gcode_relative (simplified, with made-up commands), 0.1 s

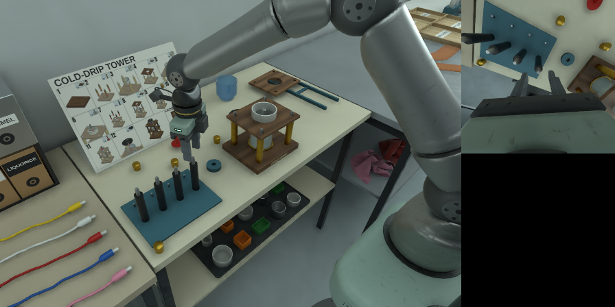R 561 234 157, 0 0 -100, 50 -86 0, 43. Base. Camera 30 561 690, 57 -49 -66, -65 -76 1

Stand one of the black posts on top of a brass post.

G91 G1 X-1.4 Y-0.8 Z-12.6
